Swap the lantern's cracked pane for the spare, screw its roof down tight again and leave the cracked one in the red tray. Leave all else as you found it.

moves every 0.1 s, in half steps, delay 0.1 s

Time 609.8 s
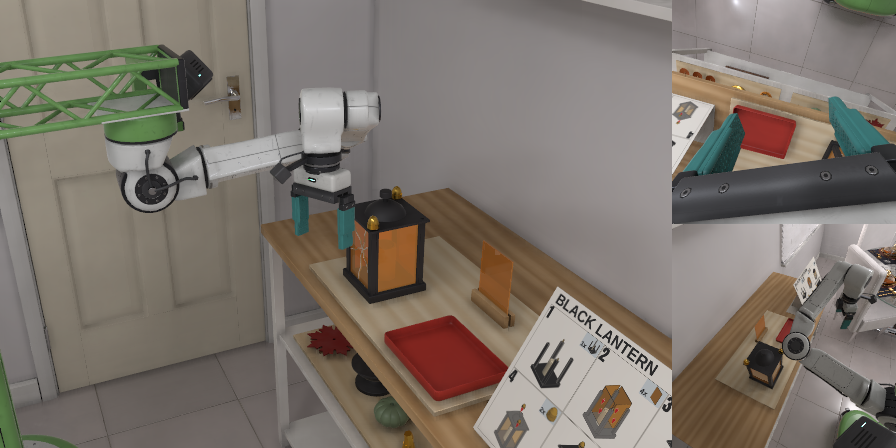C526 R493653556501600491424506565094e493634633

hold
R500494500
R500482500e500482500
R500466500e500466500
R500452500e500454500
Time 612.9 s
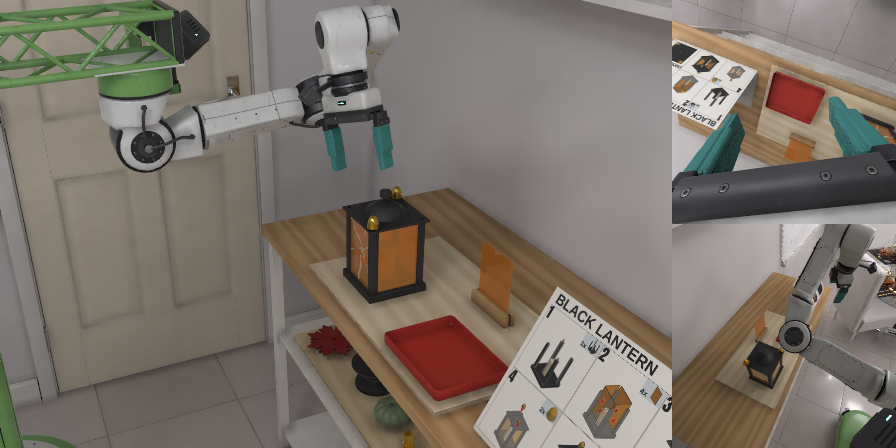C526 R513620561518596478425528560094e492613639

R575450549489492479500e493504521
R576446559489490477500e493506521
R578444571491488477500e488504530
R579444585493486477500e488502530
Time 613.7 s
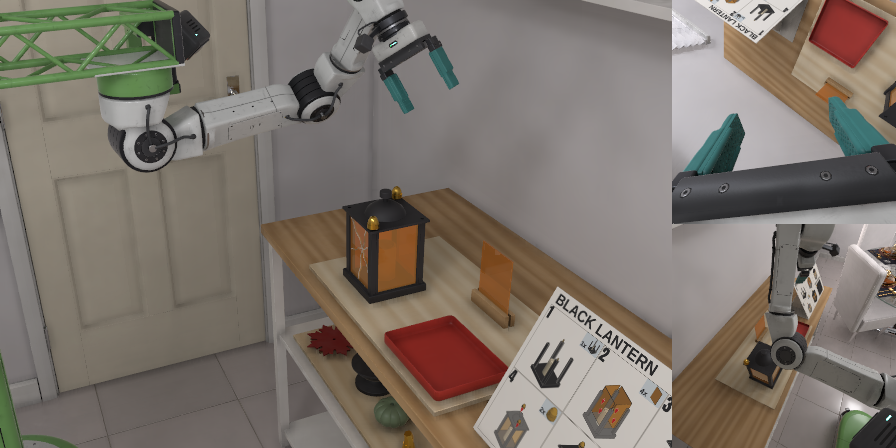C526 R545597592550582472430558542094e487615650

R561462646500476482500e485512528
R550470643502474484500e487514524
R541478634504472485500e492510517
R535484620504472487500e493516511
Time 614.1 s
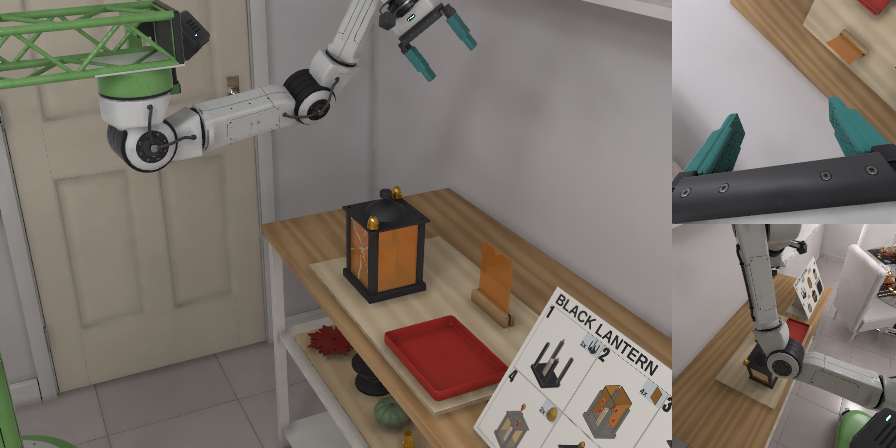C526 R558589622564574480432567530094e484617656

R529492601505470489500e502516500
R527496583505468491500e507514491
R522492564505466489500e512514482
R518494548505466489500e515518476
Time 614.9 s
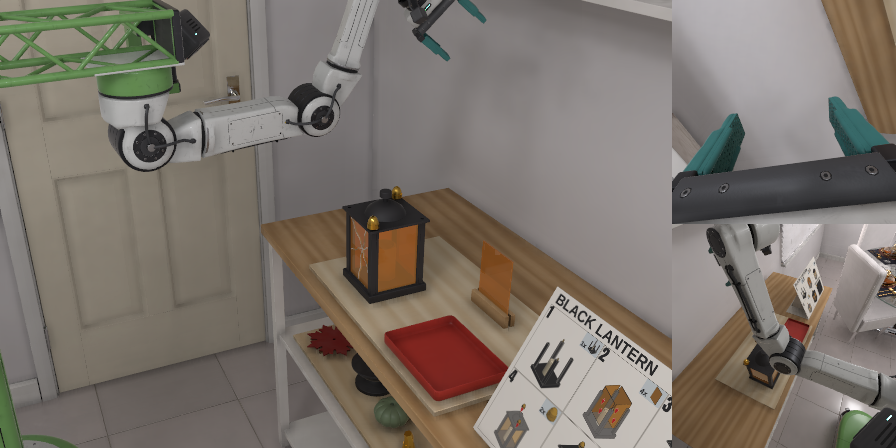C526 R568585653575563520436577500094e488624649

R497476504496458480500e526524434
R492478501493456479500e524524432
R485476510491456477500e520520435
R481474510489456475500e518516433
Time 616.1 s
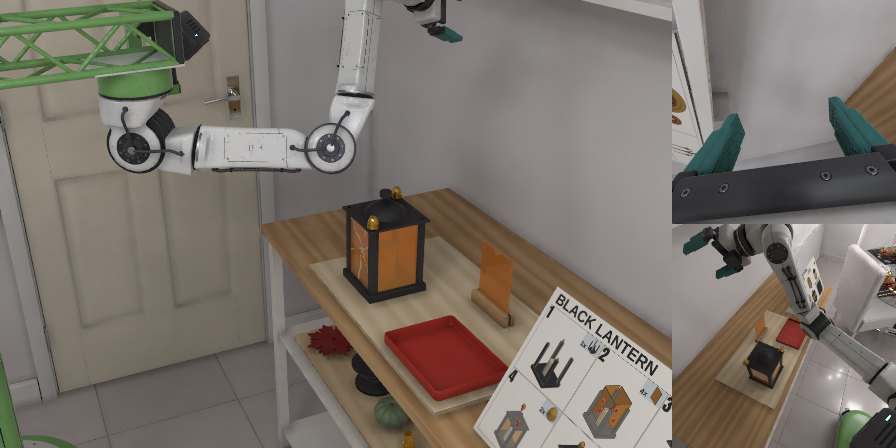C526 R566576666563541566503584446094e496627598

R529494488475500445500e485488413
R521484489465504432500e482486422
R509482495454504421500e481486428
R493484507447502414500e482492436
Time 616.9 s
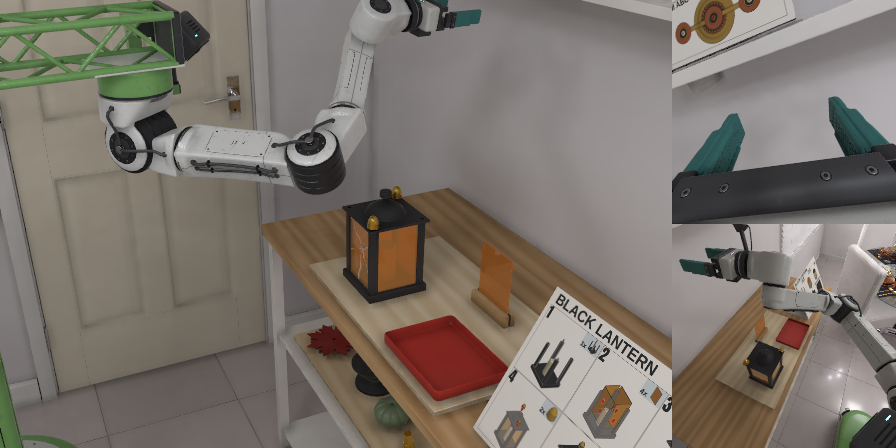C526 R566573668583500555555507417094e490622572

R431504529461482434500e478498452
R428500521470480439500e476498453
R427492511477476444500e474498455
R428490503480474452500e474500455
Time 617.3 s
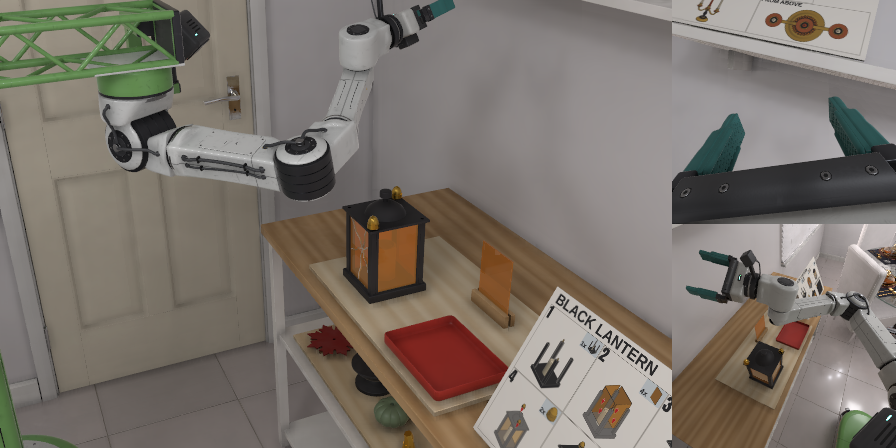C526 R552574675571479567554456429094e485622563

R433490492481474460500e472496457
R440496485480476468500e472498457
R453508476475478475500e471498461
R468520468471482481500e471500465
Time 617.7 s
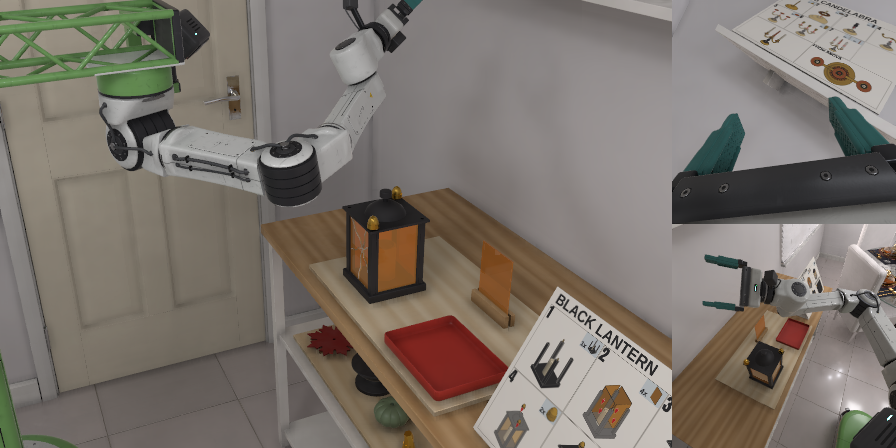C526 R537573674550472582548430447094e479620554

R485536462466486490500e471496463
R500550456461494497500e472492467
R512564450458500505500e474492473
R527578444457508513500e477488479
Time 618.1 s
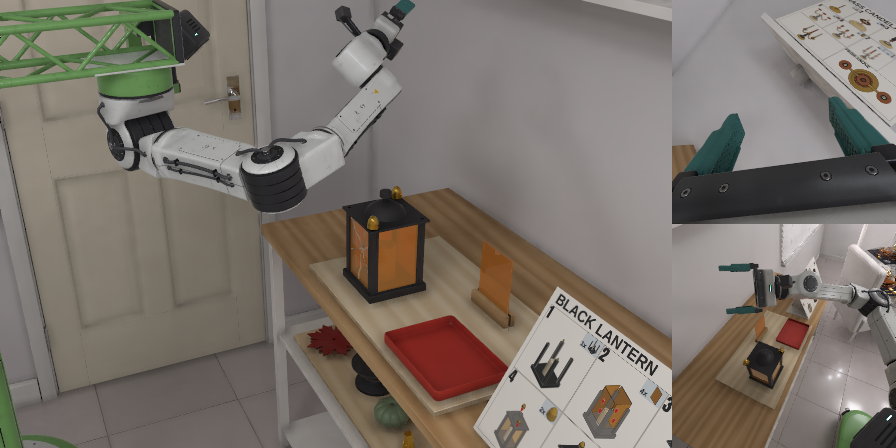C526 R533583665540494592545414475094e471619544

R537586445457514524500e484486484
R542588448462520531500e491478493
R539578459468524534500e501472504
R535570471474526536500e510474513
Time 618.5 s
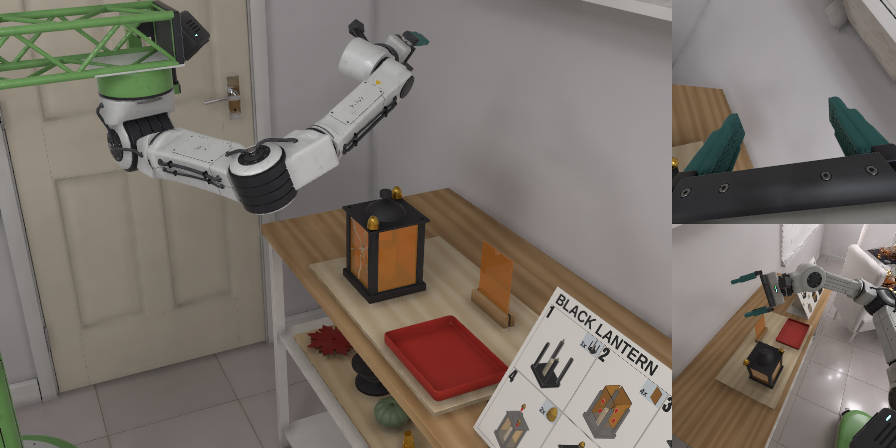C526 R540600655546524585556418492094e469617542

R530560486480528535500e517470522
R524548499486528532500e519468526
R519542508490528530500e522470529
R516534514493526527500e522472531
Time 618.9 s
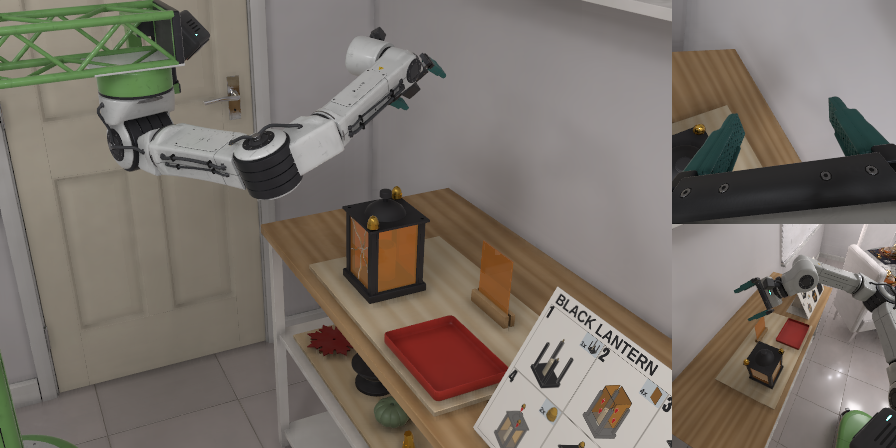C526 R547613652553548570574433491094e472612546

R514530518497526527500e522472533
R511526521499526524500e523474535
R509522523499526520500e521472536
R507518523498524516500e518474534
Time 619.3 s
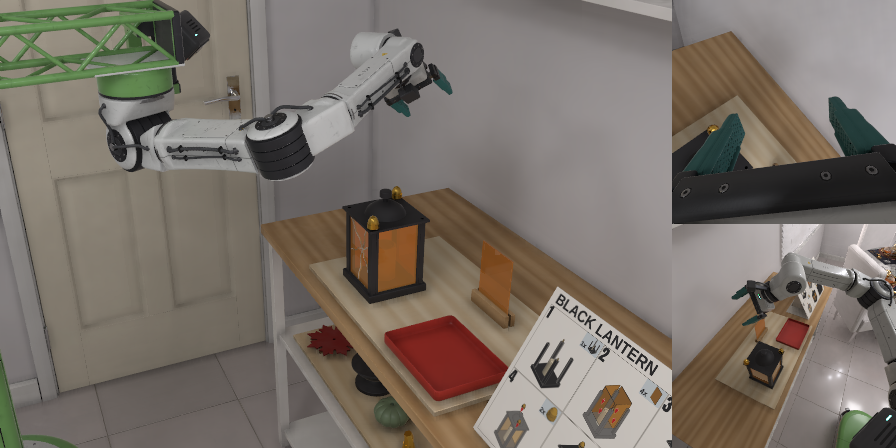C526 R550621656555561557583450475094e478605555

R507514523500524516500e519476536
R505512524502524514500e516478534
R505508524502524512500e517480536
R505506522501522510500
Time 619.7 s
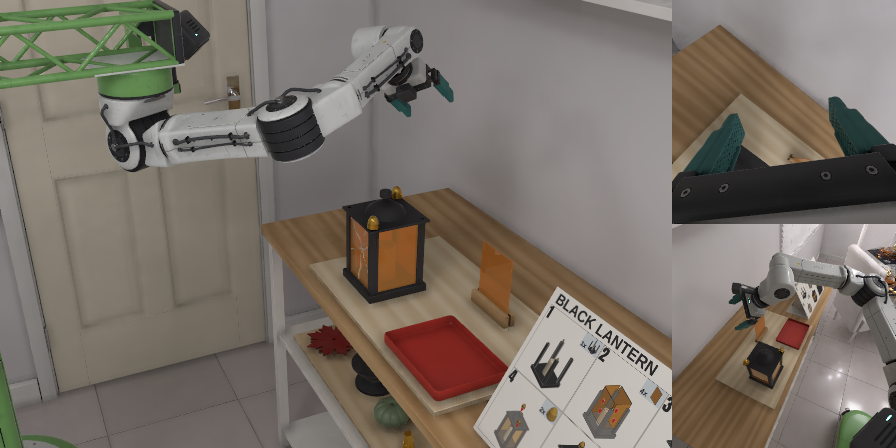C526 R552624660556567548583458462094e481601561

R505506520503522508500
R502504518503522508500
R502500518503520506500
R504500516502518504500
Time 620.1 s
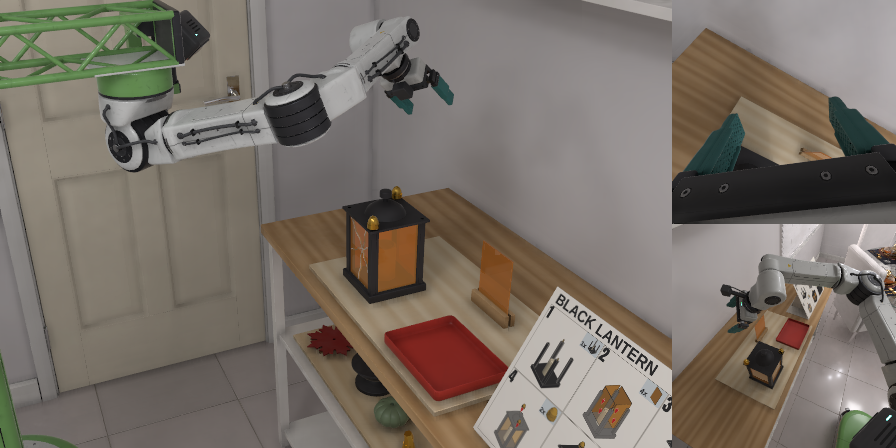C526 R553625665559570539577465446094e484596569

R504500516502518504500
R502500514504516503500
R502498512504514501500
R503498510502514502500
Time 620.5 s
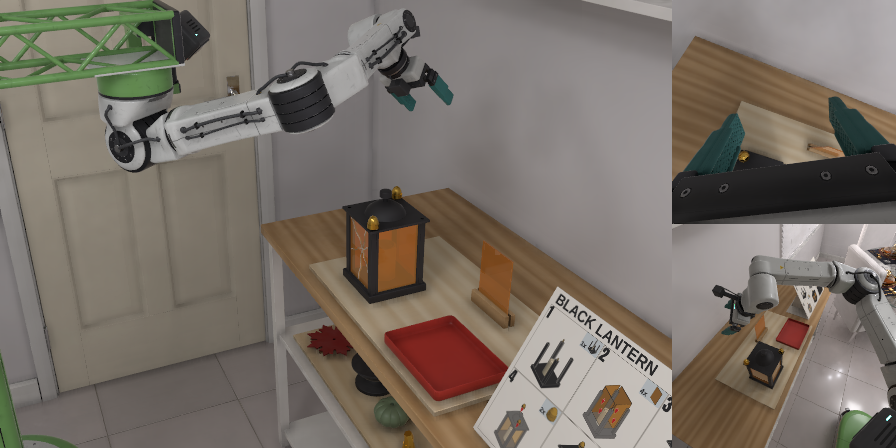C526 R553625668562571534571468437094e485594573

R501496510502512502500
R501496508502510502500
R501496506502510500500
R501498506502508500500
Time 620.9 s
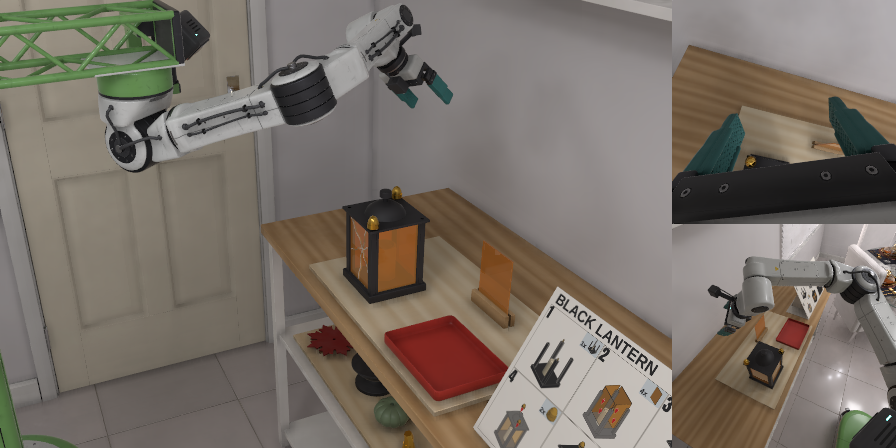C526 R554625670564571530566471430094e485592576

R501498506502506500500
R501498504502504500500
hold
R500500500500502500500
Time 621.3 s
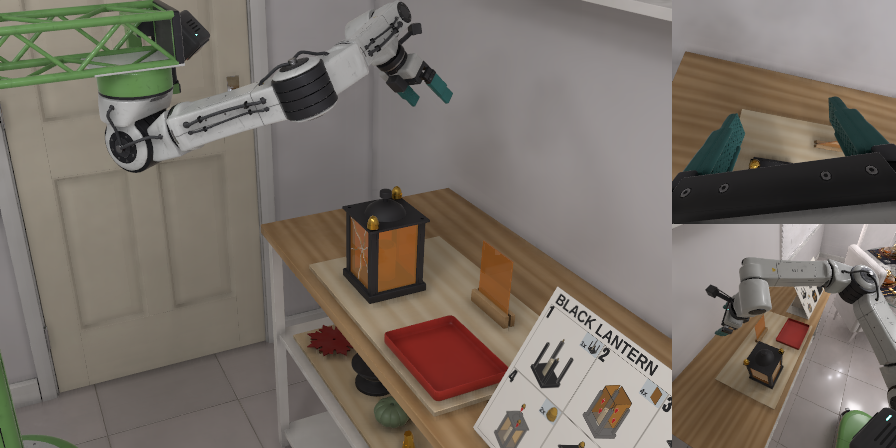C526 R554624671565571528562472427094e486591578

hold
hold
hold
B500499500
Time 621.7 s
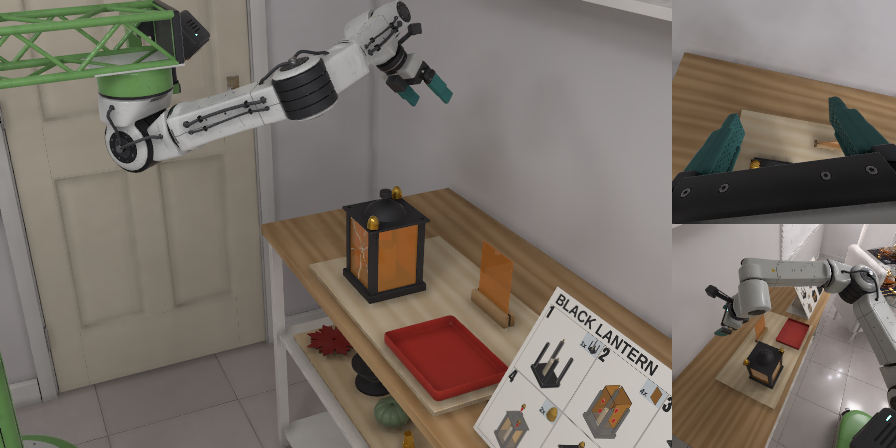C526 R554624671565571527561471426094e486590579

B502492500
B505482500
B508471500
B511461500
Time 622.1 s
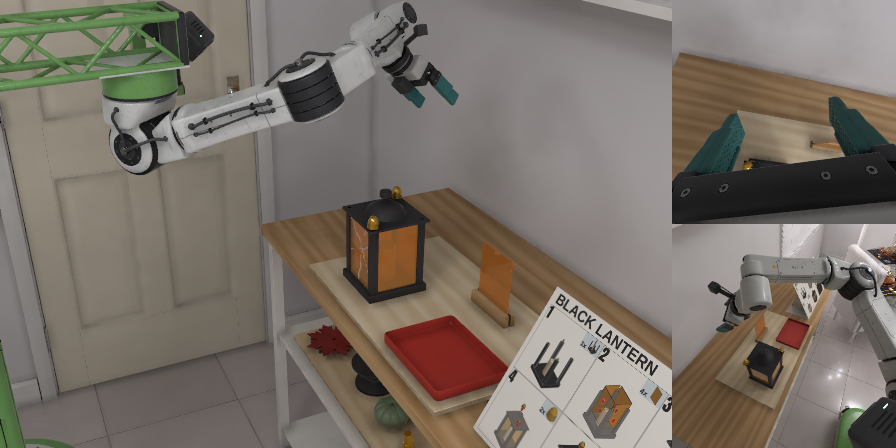C526 R560624665566571527561471426094e491590573

B514453500
B515447500
B516442500
B517439500
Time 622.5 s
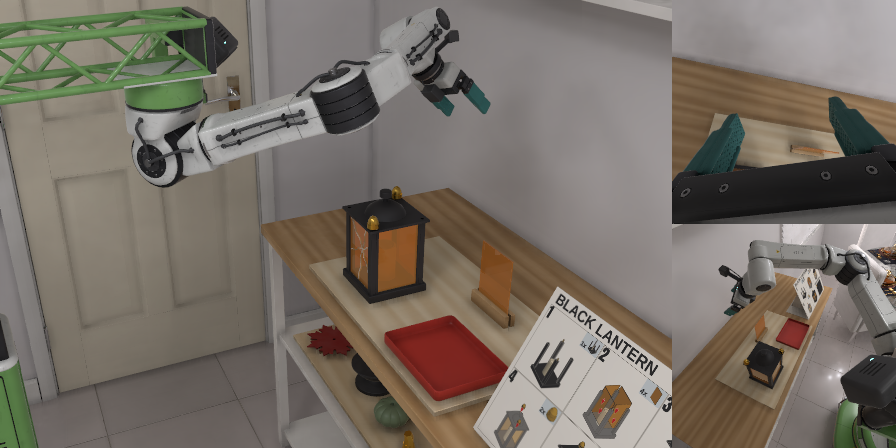C526 R576624647565571527561471426094e508590555

B517439500
B516442499
B515447499
B513453500
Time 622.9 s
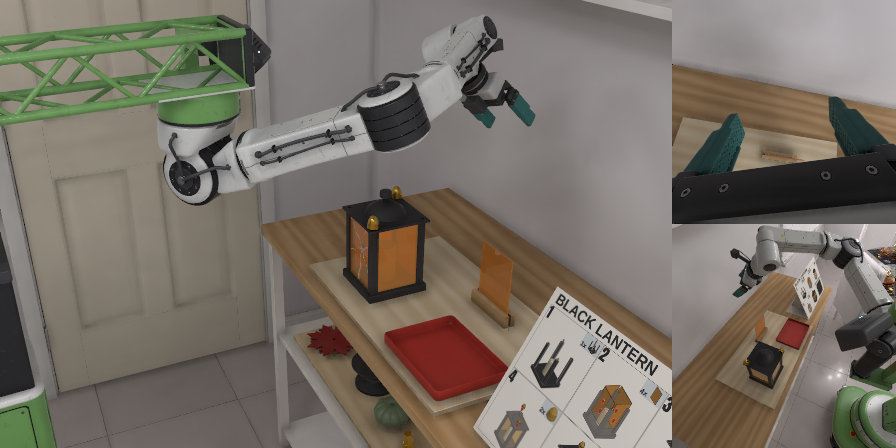C526 R593624629565571527561472426094e522590539

B511462500
B508472500
B505483500
hold
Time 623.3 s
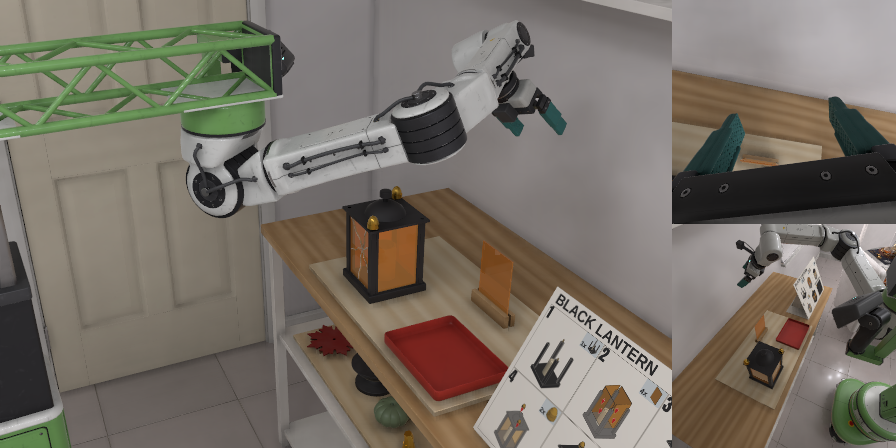C526 R604624618565571527561472426094e534590526

R498498502
hold
hold
hold
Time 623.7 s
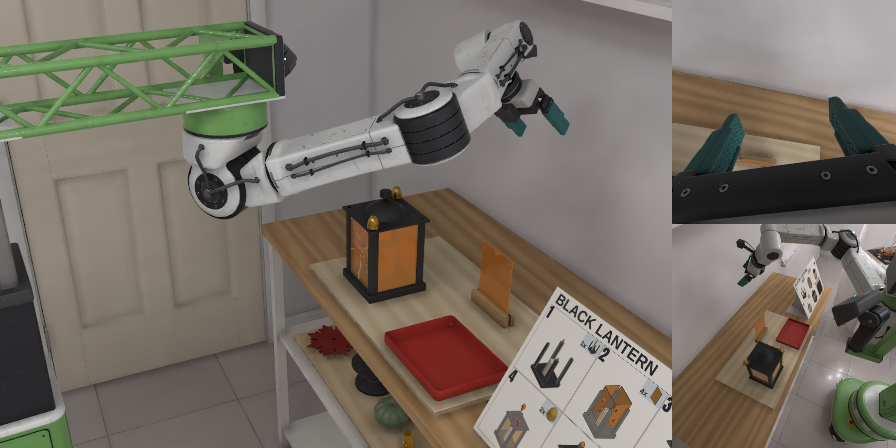C526 R604624617565571527561472426094e535590525

R483508512497500506460 B500500500
R465516525494500515460
R447526539491500525460
R432532549490498534500
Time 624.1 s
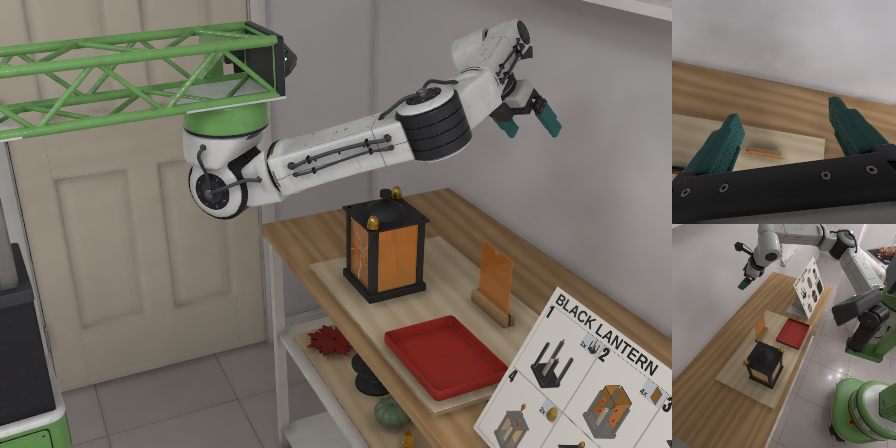C526 R598628622558578524564475427094e537590530

R423536556491498539500
R417538561493498539500
R418538565498496529500
R420538565500496518500
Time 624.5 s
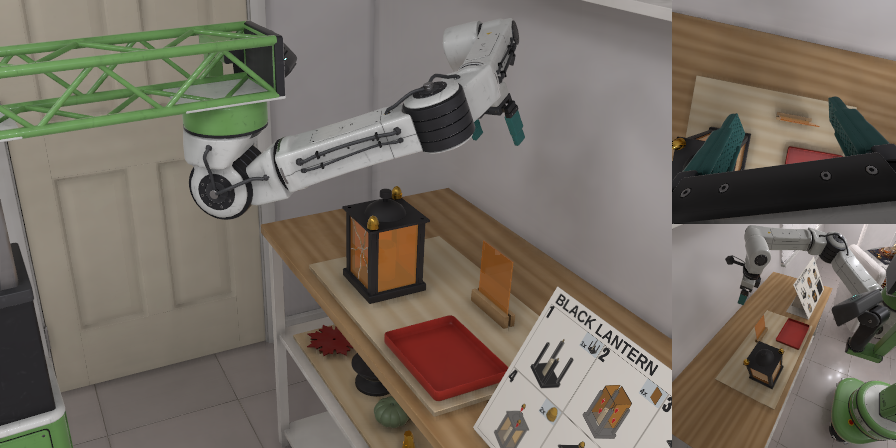C526 R583635633537590521570488429091e540591540

R420536565504498512460
R420534567505498507464
R422534567507498505500
R422536567505498507500
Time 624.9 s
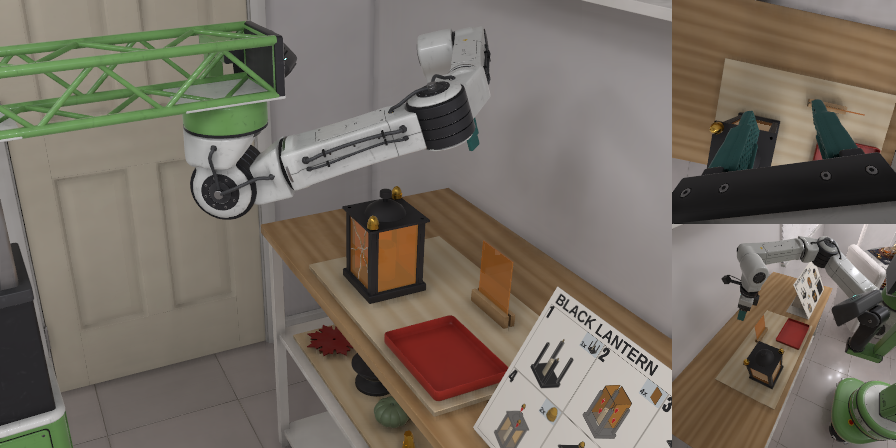C526 R564643649529592524572496430051e542594553

R420538565498500512500
R417536561488500518500
R419536557479500523500
R422536552473500528500
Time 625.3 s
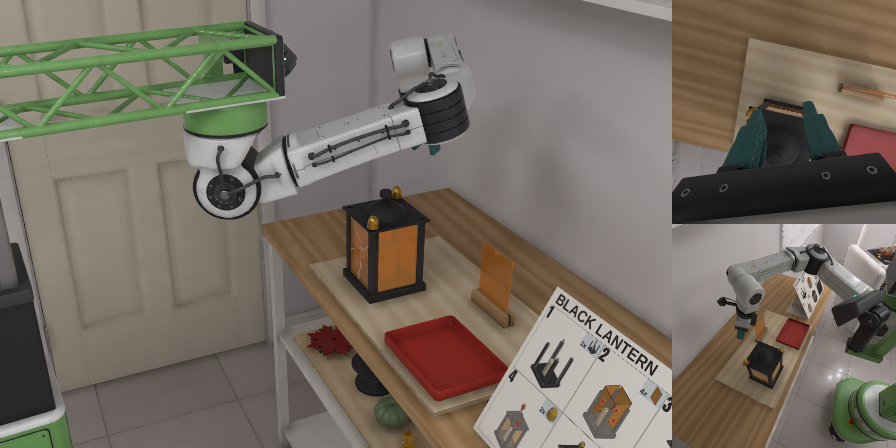C526 R548650661520596519572499431042e542597564

R433542543473500528500
R448546531477498523500
R472544518486500516500
R489538507495500507500
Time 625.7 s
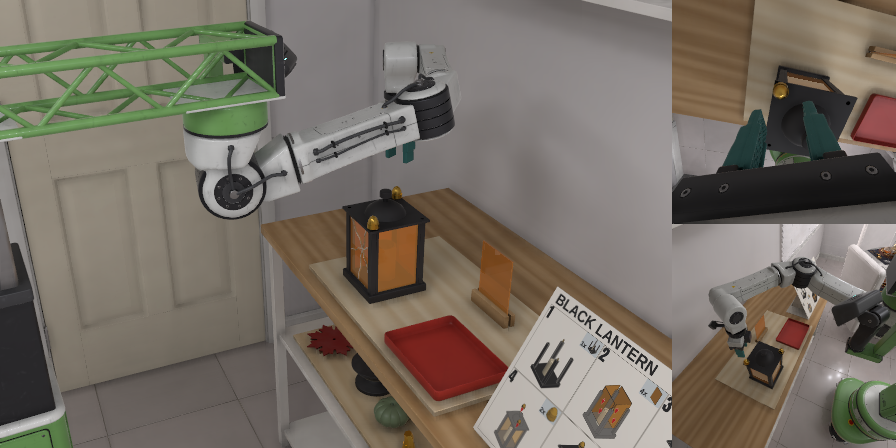C526 R535661669501600501572500431042e539604586

R498522500
hold
R500500500500500500500
hold
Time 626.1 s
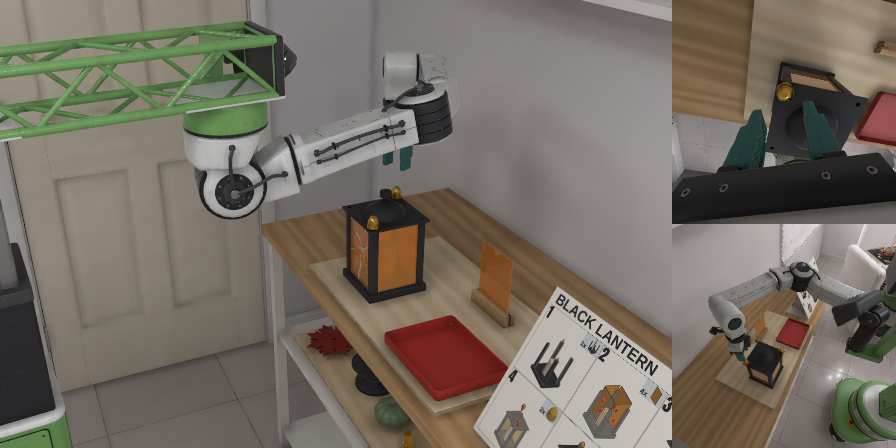C526 R535664670500600500572500431042e539606587

R500502498500500500494
R502516498
R502534500
R502554500500500500504
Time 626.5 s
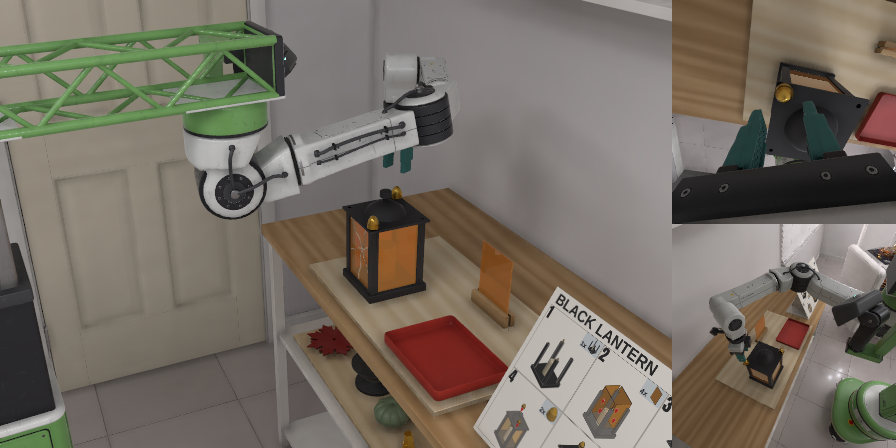C526 R535668669500600500572500431042e540608587

R502564500
R502558500
R500546500
R500534500
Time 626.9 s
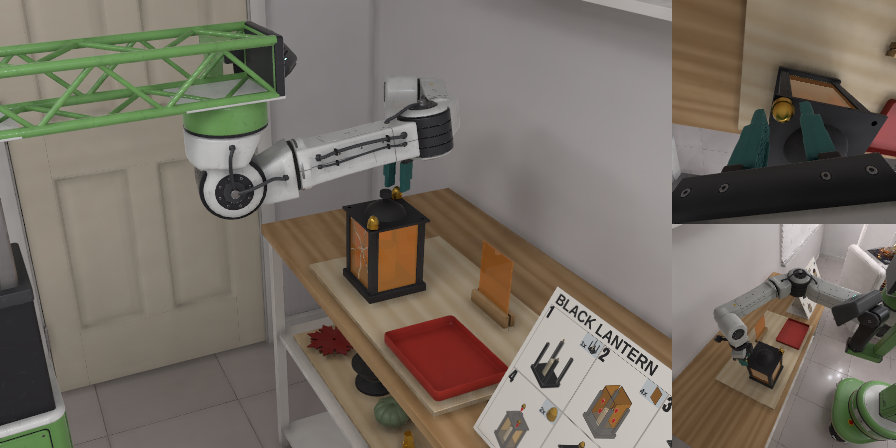C526 R536679669500600500572500431036e541613587

R500528500
R500516498
hold
R500498500
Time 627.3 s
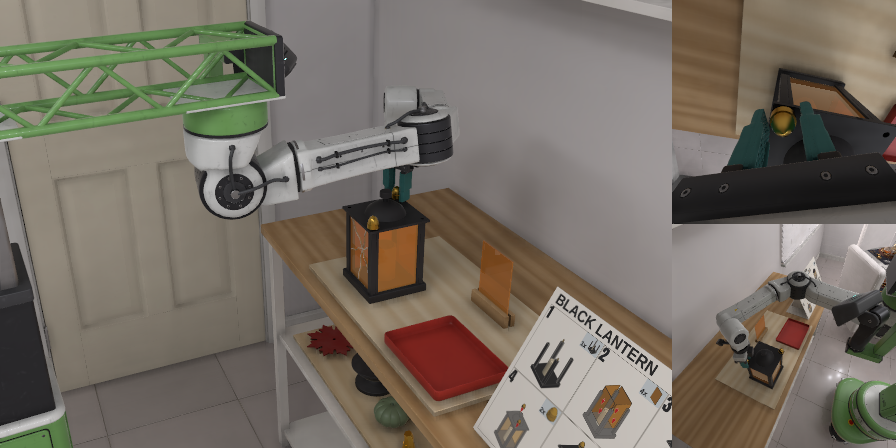C526 R536684669500600500572500431036e541616587

hold
hold
hold
R500498500500500500464
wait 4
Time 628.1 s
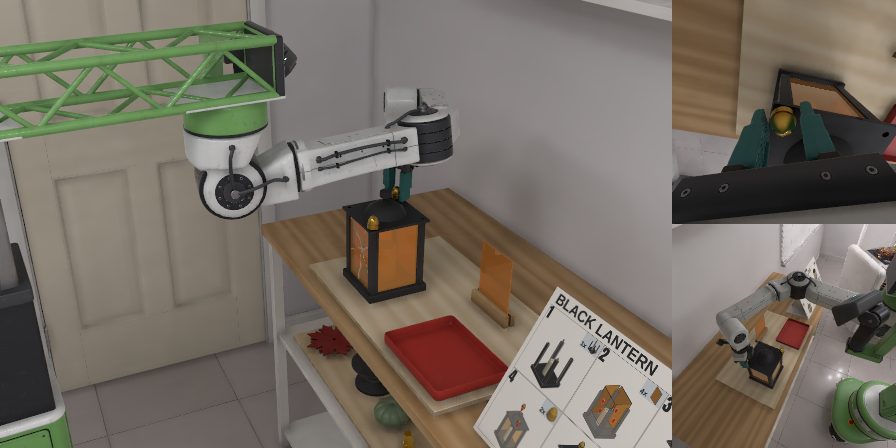C526 R536683669500600500572500431032e541616587

R500500498
hold
hold
R500500498500478500500
R500500498500436500500
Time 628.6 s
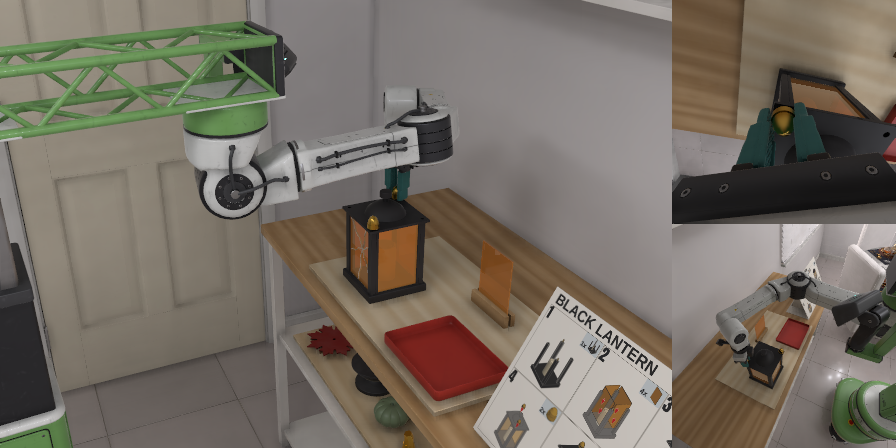C526 R535683669500600500572500431024e541616587

R500500498500404500500
R500500498500392500500
R500500498500392500500
R500500498500392500500
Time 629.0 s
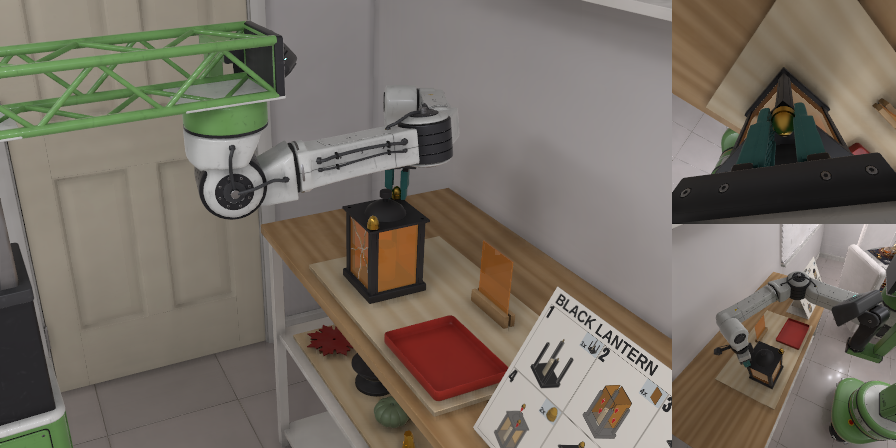C526 R535683670500600500599500484024e541617587

R500500498500392500500
R500500498500390500500
R500500498500390500500
R500500498500392500500
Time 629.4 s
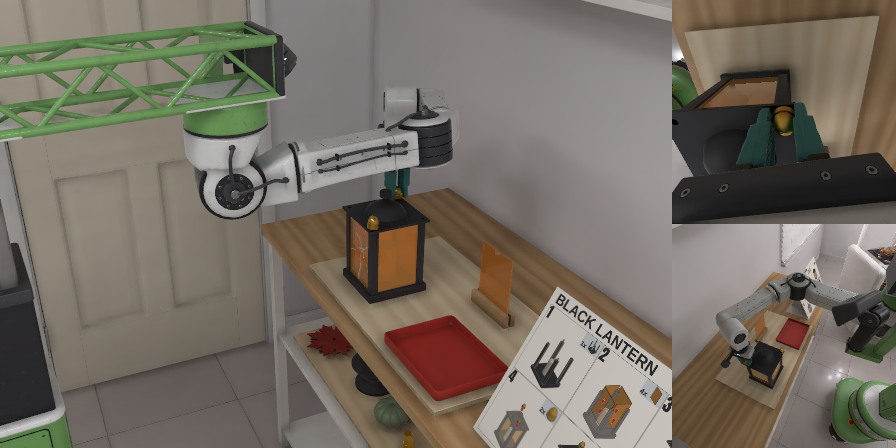C526 R535683669500600500574500567024e541618587

R500500498500392500500
R500500500500392500500
R500500500500392500500
R500500500500394500500
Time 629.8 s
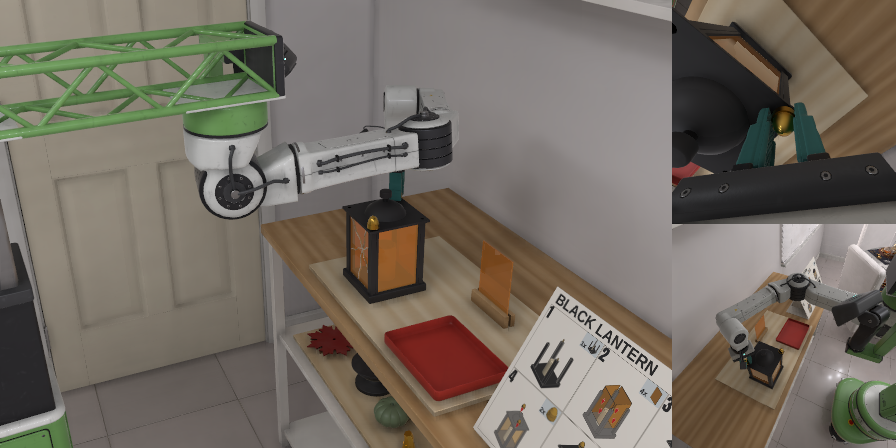C526 R535683669500600500514500599024e541619587

R500500500500394500500
R500500500500392500500
R500500500500392500500
R500500500500392500500
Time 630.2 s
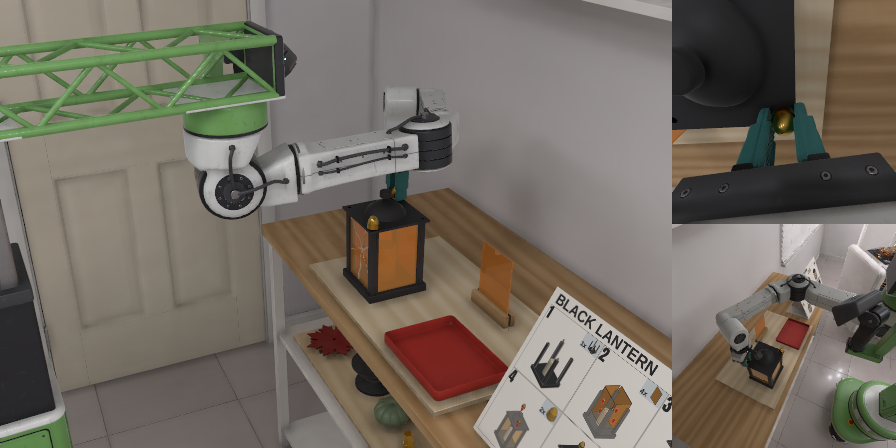C526 R535683669500600500440500580024e541619587

R500500500500416500500
R500500500500458500500
hold
hold
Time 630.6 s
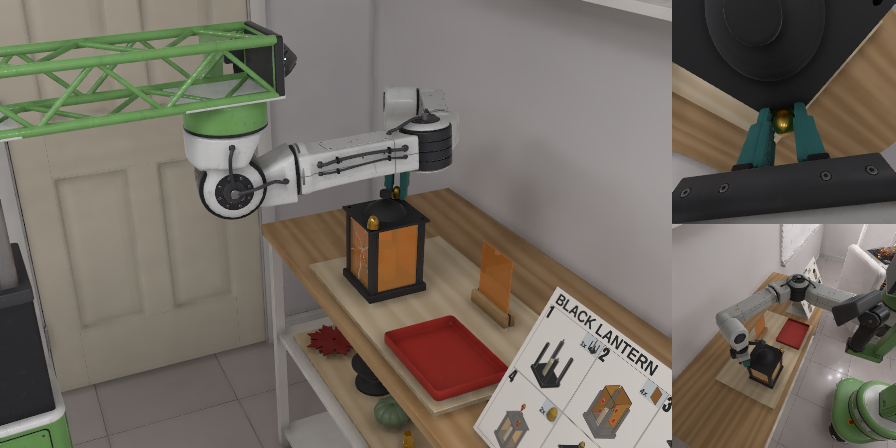C526 R535683669500600500406500534024e541620587

R500500500500500500514
R500500500500500500509
hold
hold
R498498500500508500500
